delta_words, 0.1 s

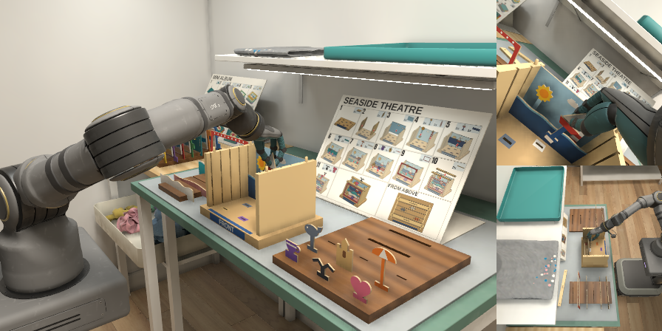R 45 289 975, 9 96 26, 79 -22 57, 0, tips 13 37 103, 17 47 106, 3 47 105. Base. Camera 445, -1 29 96, 100 2 0

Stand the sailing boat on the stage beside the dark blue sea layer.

R right 3 down 23 away 3 tipaway 1t501510496i500491497m500496498
